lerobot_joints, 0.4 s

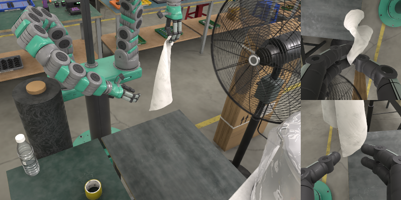R joints -4 6 25 28 17 17 -19, 539 -19 240, 8 86 -50, 100 -9 0, 32, tips 0 -25 145, 12 24 146, -12 24 146. L joints 28 4 -13 9 33 39 -4, 541 171 486, 11 -2 -99, -99 3 -11, 0, tips 0 5 146, 12 -6 148, -12 -4 147. Camera 1355 -520 989, -62 46 -63, 55 83 6
{"right_j1.pos": -4.1, "right_j2.pos": 6.2, "right_j3.pos": 24.7, "right_j4.pos": 27.9, "right_j5.pos": 17.1, "right_j6.pos": 17.4, "right_j7.pos": -18.5, "right_grip.pos": 25, "right_thumb_x.pos": 0.0, "right_thumb_y.pos": -25.0, "right_thumb_z.pos": 145.3, "right_index_x.pos": 11.5, "right_index_y.pos": 23.7, "right_index_z.pos": 146.4, "right_middle_x.pos": -11.5, "right_middle_y.pos": 23.7, "right_middle_z.pos": 146.4, "left_j1.pos": 27.8, "left_j2.pos": 4.0, "left_j3.pos": -13.1, "left_j4.pos": 9.4, "left_j5.pos": 33.0, "left_j6.pos": 39.5, "left_j7.pos": -4.0, "left_grip.pos": 0, "left_thumb_x.pos": 0.0, "left_thumb_y.pos": 4.9, "left_thumb_z.pos": 146.0, "left_index_x.pos": 11.5, "left_index_y.pos": -5.6, "left_index_z.pos": 148.1, "left_middle_x.pos": -11.5, "left_middle_y.pos": -4.2, "left_middle_z.pos": 146.6}

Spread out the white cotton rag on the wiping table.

{"right_j1.pos": -4.1, "right_j2.pos": 6.2, "right_j3.pos": 24.7, "right_j4.pos": 27.9, "right_j5.pos": 17.1, "right_j6.pos": 17.4, "right_j7.pos": -18.5, "right_grip.pos": 26, "right_thumb_x.pos": 0.0, "right_thumb_y.pos": -24.8, "right_thumb_z.pos": 145.5, "right_index_x.pos": 11.5, "right_index_y.pos": 24.2, "right_index_z.pos": 146.2, "right_middle_x.pos": -11.5, "right_middle_y.pos": 24.3, "right_middle_z.pos": 146.5, "left_j1.pos": 27.8, "left_j2.pos": 4.0, "left_j3.pos": -13.1, "left_j4.pos": 9.4, "left_j5.pos": 33.0, "left_j6.pos": 39.5, "left_j7.pos": -4.0, "left_grip.pos": 0, "left_thumb_x.pos": 0.0, "left_thumb_y.pos": -11.6, "left_thumb_z.pos": 137.6, "left_index_x.pos": 11.5, "left_index_y.pos": 8.6, "left_index_z.pos": 141.1, "left_middle_x.pos": -11.5, "left_middle_y.pos": 8.9, "left_middle_z.pos": 140.2}
